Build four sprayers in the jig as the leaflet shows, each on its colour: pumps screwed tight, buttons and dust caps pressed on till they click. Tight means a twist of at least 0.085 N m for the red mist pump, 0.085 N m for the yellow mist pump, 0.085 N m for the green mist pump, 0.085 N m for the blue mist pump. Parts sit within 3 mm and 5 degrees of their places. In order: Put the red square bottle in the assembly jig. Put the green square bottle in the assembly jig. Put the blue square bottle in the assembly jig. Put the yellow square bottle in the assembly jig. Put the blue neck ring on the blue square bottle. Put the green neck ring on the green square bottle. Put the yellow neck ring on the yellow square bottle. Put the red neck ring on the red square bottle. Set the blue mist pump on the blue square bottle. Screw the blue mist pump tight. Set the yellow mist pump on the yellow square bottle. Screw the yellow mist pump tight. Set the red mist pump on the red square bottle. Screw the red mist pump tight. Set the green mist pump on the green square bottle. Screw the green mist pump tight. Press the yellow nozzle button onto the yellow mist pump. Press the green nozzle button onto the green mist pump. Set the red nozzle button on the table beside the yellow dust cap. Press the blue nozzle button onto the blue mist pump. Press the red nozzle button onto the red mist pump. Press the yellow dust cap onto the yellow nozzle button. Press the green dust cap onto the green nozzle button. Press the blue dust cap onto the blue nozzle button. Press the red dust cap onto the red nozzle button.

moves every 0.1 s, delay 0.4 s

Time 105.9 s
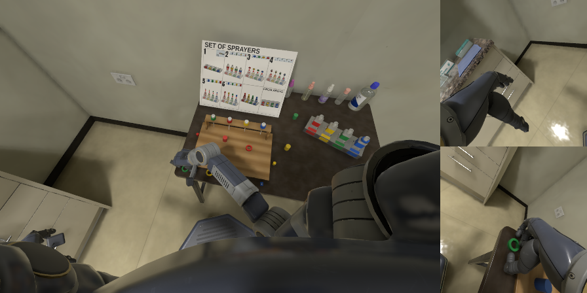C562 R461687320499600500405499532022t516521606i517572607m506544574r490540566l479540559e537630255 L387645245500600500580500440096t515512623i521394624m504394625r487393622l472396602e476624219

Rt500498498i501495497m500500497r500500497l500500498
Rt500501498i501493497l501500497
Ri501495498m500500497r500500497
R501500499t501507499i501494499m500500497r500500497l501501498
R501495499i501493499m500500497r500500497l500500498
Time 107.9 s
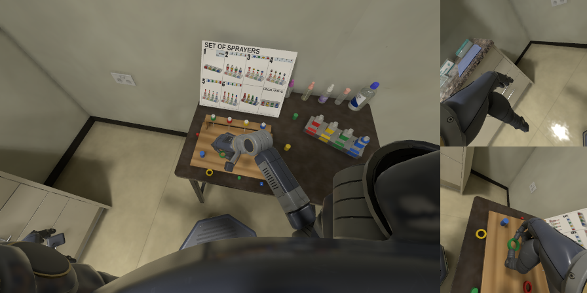C562 R508666329499600500424499565013t518526607i517565608m506545563r490542556l478541551e563629246 L387645245500600500580500440096t515512623i521394624m504394625r487393622l472396602e476624219

R552494509500511499500e503498494
R552494509500511499500e499500498
R551495509500511500500
R551496509501511500500
R550495509501511499500e487505510
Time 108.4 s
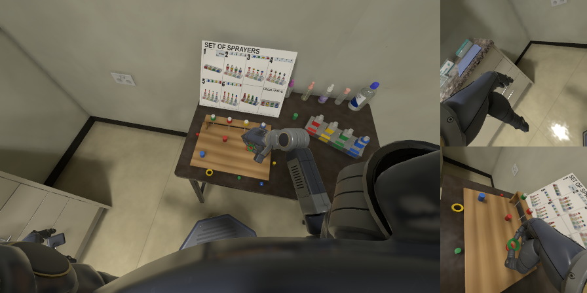C562 R537663335499600500440499580013t518526607i517565608m506545563r490543556l478541551e567628241 L387645245500600500580500440096t515512623i521394624m504394625r487393622l472396602e476624219

R550495508500511499500e499503513
R550495508499511500500
R553494510500512500500
R553493511501512499500
R552493510501512499500
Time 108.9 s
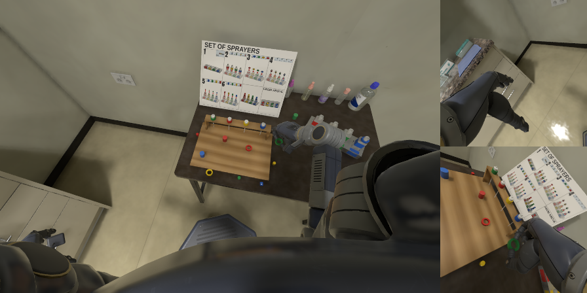C562 R565660340499600501458499591013t518526607i517565608m506545563r490543556l478541551e563629245 L387645245500600500580500440096t515512623i521394624m504394625r487393622l472396602e476624219

R550493509501511500500e527488507
R549493509501511500500e524488508
R549494509501512500500e523488509
R550495508500512500500e522487509
R550495508500511499500e522486511
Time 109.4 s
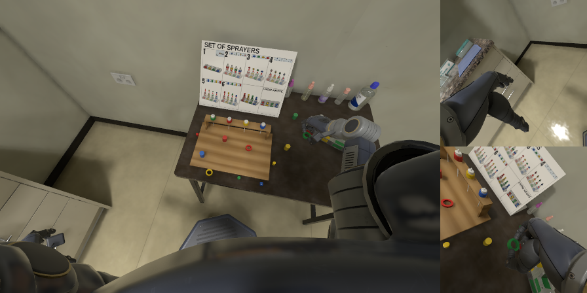C562 R594657346499600501478499598013t518526607i517565608m506545563r490543556l478541551e582623249 L387645245500600500580500440096t515512623i521394624m504394625r487393622l472396602e475624219

R551495508501511499500e521485512
R551497508501511500500e520485513
R550501508501511500500e518484515
R541508507501509499500e514486513
R529515505500506499500e513487509
